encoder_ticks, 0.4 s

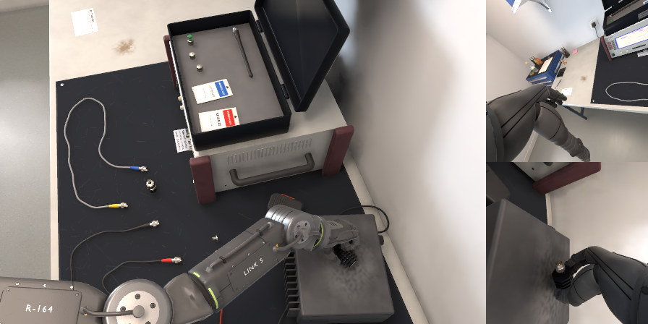R joints 53 62 -55 47 40 -43 5, 547 -695 126, -15 -53 -83, 96 -27 0, 26, tips 13 19 104, 20 57 105, 5 58 105, -8 35 48, -18 35 43. L joints 3 108 17 133 89 -67 51, 415 297 378, 0 0 -100, -100 0 0, 81, tips 13 10 103, 18 -89 104, 3 -89 105, -11 -90 102, -24 -88 86. Torso joints 830. Camera 193 -669 969, 44 27 -85, 52 -86 -1
2653,2748,1419,2585,2500,1556,2106,26,13,19,104,20,57,105,5,58,105,-8,35,48,-18,35,43,2078,3279,2246,3556,3061,1290,2626,81,13,10,103,18,-89,104,3,-89,105,-11,-90,102,-24,-88,86,830

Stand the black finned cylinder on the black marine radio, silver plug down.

2673,2726,1374,2640,2369,1365,2368,11,14,31,102,19,52,103,5,53,104,-9,35,47,-18,36,43,2079,3278,2245,3556,3060,1290,2627,81,13,10,103,18,-89,104,3,-89,105,-11,-90,102,-24,-88,86,830
